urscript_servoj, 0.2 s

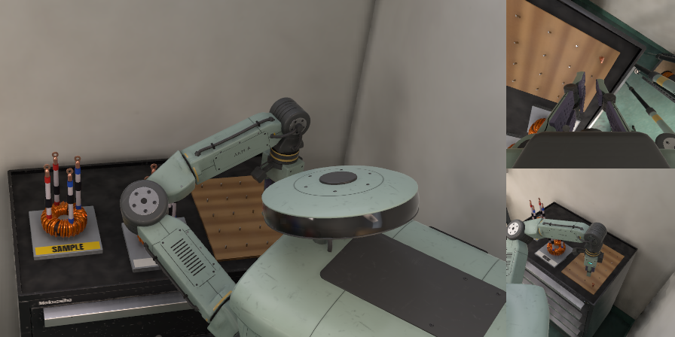R joints 0 110 62 108 -119 -108 -13, 428 -346 91, 0 0 -100, -97 25 0, 18. Torso joints 618. Base. Camera -288 1022 1244, 41 -72 -56, -83 -56 10
servoj([0.0066, 1.9281, 1.0886, 1.8770, -2.0801, -1.8879, -0.2270])
rq_move(217)
set_torso([0.618])
set_base([0.000, 0.000, 0.0000])

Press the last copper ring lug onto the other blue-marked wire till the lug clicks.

servoj([0.0501, 1.8963, 1.0844, 1.8879, -2.0552, -1.8975, -0.1119])
